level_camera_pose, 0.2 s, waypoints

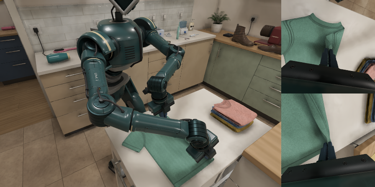R 263 555 371, 44 88 21, 74 -48 47, 3. L 111 521 549, 22 97 11, 84 -24 49, 4. Base. Camera 1402, 0 57 82, 100 0 0
R566639343544588521574452547003 L528630387522597511584476549004 B500500500

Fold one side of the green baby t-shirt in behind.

R566639342546586523573449546000 L527632387516598508585482550006
